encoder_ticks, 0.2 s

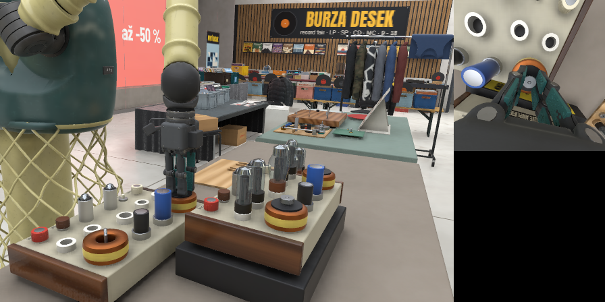R joints 126 -10 -30 114 62 -34 119, 641 -402 125, 0 0 -100, 14 99 1, 21. Torso joints 722. Base. Camera 941 -1129 409, -25 94 -25, 96 27 4
3481,1939,1709,3343,2754,1663,3404,21,722,0,0,2048

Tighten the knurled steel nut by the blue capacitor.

3468,1913,1688,3342,2775,1642,3514,0,723,0,0,2048
